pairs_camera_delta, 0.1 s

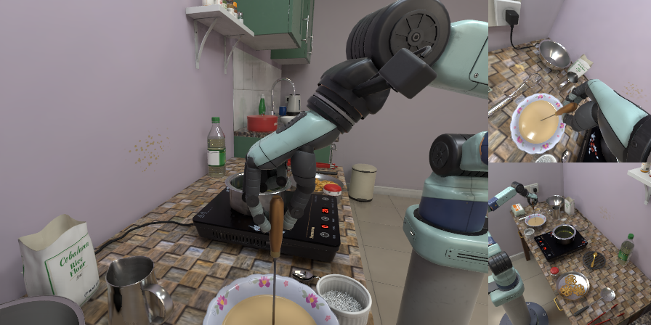R 41 72 314, -1 96 27, -99 -3 10, 9, tips 15 33 124, 24 60 125, 6 54 125, -10 42 57, -22 41 52. Camera 380, 0 -96 -27

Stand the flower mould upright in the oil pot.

position x=+0 y=-15 z=-4 grip=-9 thumb thumb_x=+1 thumb_y=+7 thumb_z=-2 index index_x=-1 index_y=-4 index_z=-1 middle middle_x=+0 middle_y=-2 middle_z=-1 ring ring_x=+0 ring_y=+0 ring_z=+0 little little_x=+1 little_y=+0 little_z=+0
